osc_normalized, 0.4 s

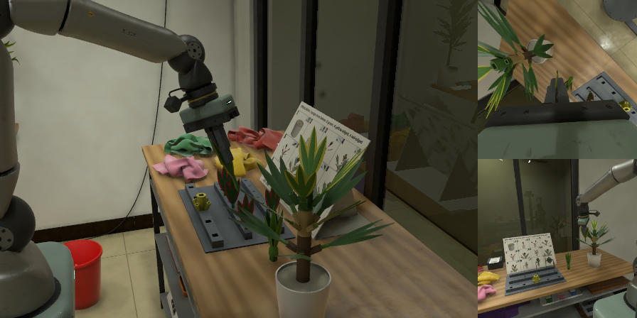R 478 29 323, 28 -24 -93, -65 67 -36, 2. Base. Camera 230 -918 703, 26 89 -37, 96 -29 -2

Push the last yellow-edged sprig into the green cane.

[0.152, -0.478, 0.270, -0.142, -0.135, 0.264, 1.00, 0.000, 0.000, 0.000]
